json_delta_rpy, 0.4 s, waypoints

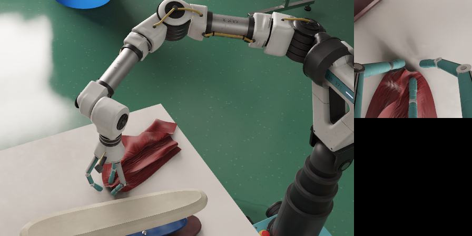R 657 -221 18, 0 0 -100, 26 -97 0, 33, tips 0 -24 199, 18 10 199, -21 12 199. Base. Camera 1145 724 1336, -43 -58 -69, -86 49 12

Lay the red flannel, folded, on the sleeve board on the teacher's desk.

{"arm": {"position": {"x": -0.1, "y": 0.1, "z": 0.0}, "grip": 0.32, "thumb": {"thumb_x": 0.0, "thumb_y": -10.9, "thumb_z": 0.1}, "index": {"index_x": 11.6, "index_y": 7.0, "index_z": 0.7}, "middle": {"middle_x": -9.0, "middle_y": 5.0, "middle_z": 1.0}}}
